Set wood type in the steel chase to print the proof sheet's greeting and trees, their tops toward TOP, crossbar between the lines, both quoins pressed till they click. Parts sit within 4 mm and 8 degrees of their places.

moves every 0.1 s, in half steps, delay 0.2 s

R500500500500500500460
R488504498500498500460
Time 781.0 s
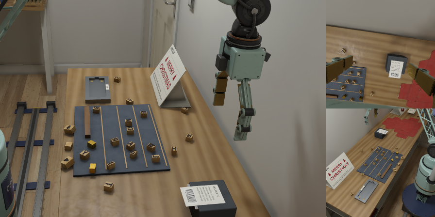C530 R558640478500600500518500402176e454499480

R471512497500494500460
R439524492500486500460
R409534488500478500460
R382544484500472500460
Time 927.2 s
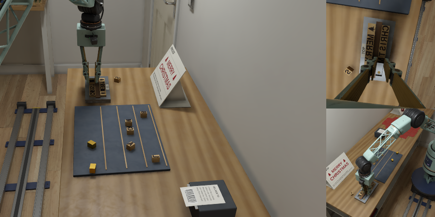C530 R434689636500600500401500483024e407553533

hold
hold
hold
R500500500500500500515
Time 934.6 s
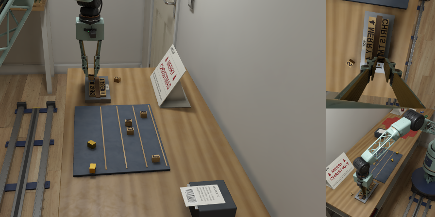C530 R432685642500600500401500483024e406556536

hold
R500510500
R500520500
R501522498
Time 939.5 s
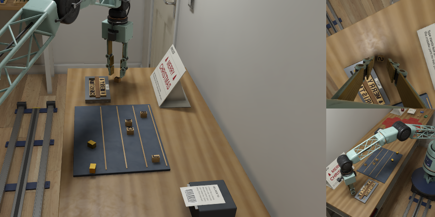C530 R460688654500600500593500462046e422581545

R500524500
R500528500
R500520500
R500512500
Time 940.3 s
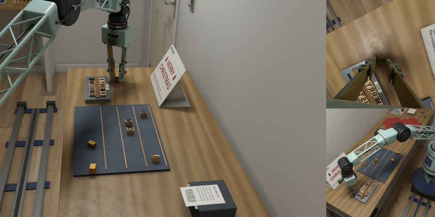C530 R460694654500600500593500462028e422583545

hold
R500490500
R500476500500500500490
R497456500500506500500
R493448499500514500500
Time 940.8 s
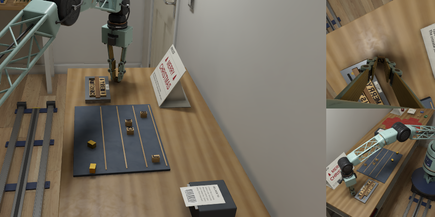C530 R460693654500600500593500462024e422583545

R487456497500534500500
R479474494500554500500
R472492493499568502500
R469496493499574502500
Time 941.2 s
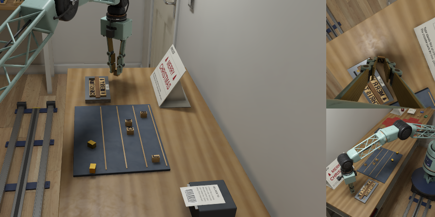C530 R459685654500600501590500456024e421578544

R469498493499578502500
R468500492500580500500
R468500492500580500500
R468498492500578500500
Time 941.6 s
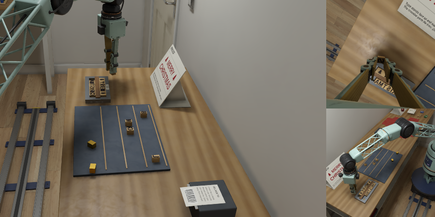C530 R453683652500600500551500414024e418573542

R471498492499578502500
R469500490499580502500
R468500492499580502500
R467500493500580500500
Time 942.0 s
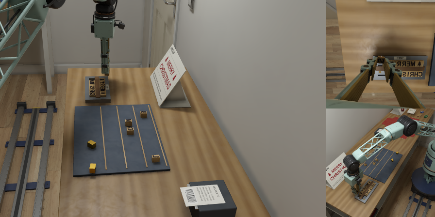C530 R447683651501600500495500400024e414568541

R469500493500578500500
R469500490500578500500
R471500492499580502500
R469498493499578502500
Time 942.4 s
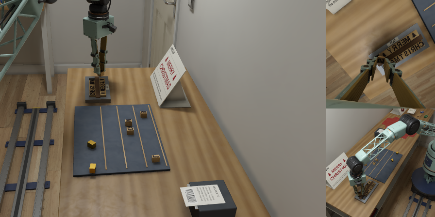C530 R440683649501600500441500419024e410564540

R471502494499570502500
R474506494500560500500
R484510495500542500500
R493508497500522500500
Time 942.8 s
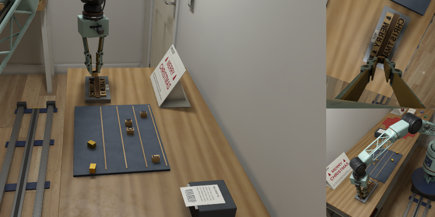C530 R434683647500600500407500463024e407561539

R498506499
R500504500499502502500
R500500500
hold
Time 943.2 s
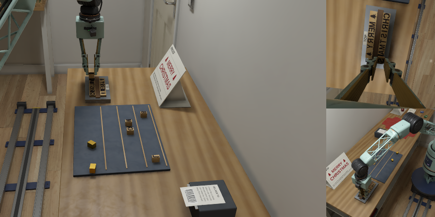C530 R431685647500600500402500483024e405561539

R500502500
R500510500501500498500
R500518500
R500518500
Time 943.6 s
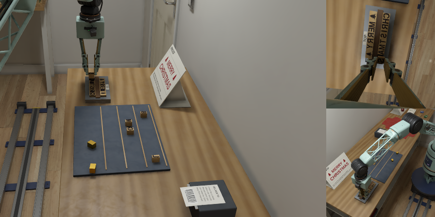C530 R431685647500600499401500483024e406561539

R501514498
R503506497
R507502495502502501500
R507502495
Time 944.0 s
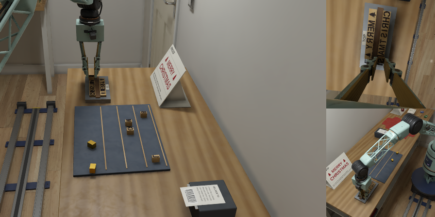C530 R431688647500600499401500483024e406562539

R504504495
R501510496
R501512496
R498512499
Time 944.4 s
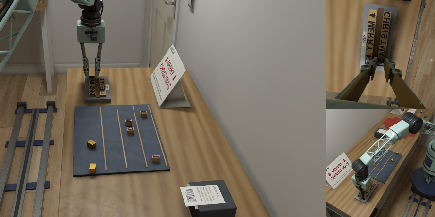C530 R432689646499600500401499484024e406561539

R498508499
hold
R500502500
hold
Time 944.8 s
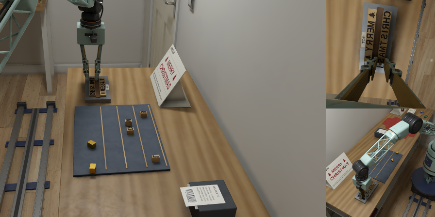C530 R432691645500600500401500484024e406561539

hold
R500498500500500500514
R500496500500500500508
R500494500
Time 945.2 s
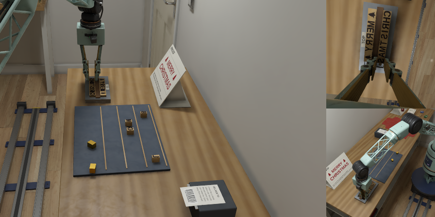C530 R432691645500600500401500484024e406562539

R500494500
R500494500
R500490497500498500500
R503484487500492500500
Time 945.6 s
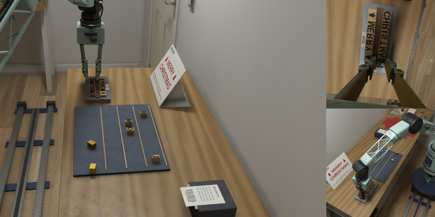C530 R432690645500600500401500484033e406561539

R505480468500482500513
R511484432500464500500
R515490399500446500500
R519494371500432500500
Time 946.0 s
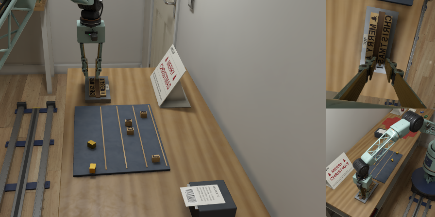C530 R433688642500600500403500478033e406557536

R521496360497426500500
R522496356497424500500
R521498363496426499500
R521498363494426501500
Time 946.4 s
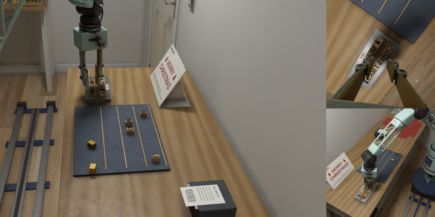C530 R437687618500600502423502437046e408538521

R521500363493426499500
R523498361493428499500
R521498363493428499500
R522498366494428501500
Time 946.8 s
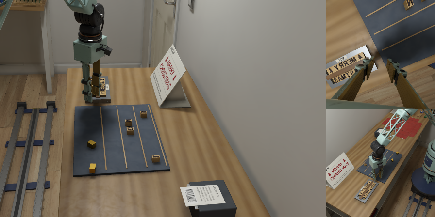C530 R442686589500600503467503406046e411523504

R520500367494428501500
R520500367493428499500
R521500370493430499500
R522500371493432499500
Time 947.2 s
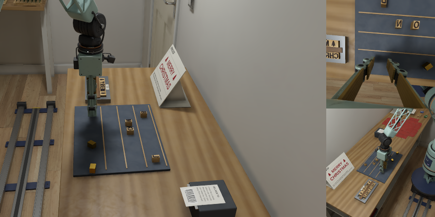C530 R446686561500600503519503402046e413512489

R521500373494432501500
R519500384496438499500
R515500412496454499500
R509500445493470499500
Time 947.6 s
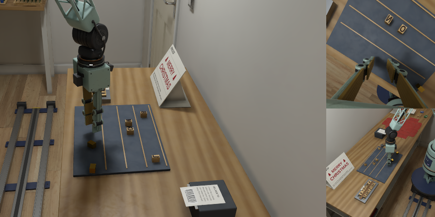C530 R451686534500600502564502423046e416505474

R505500475493486499500
hold
hold
hold
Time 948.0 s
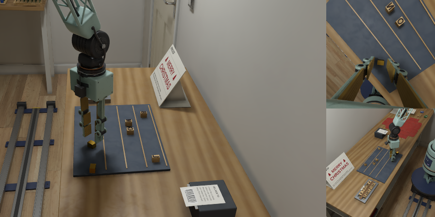C530 R453686521500600502581501442046e417502467

hold
R502512501498498499491
R502524501
R502528501500498500500
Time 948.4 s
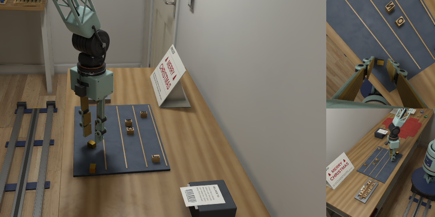C530 R453686521500600500581500441046e417502468

R500520500
R500512500
R500506500500500500481
R500502500
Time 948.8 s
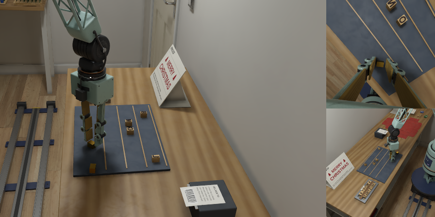C530 R453691521500600500582500443037e419505472

R500502500
hold
hold
R500492500
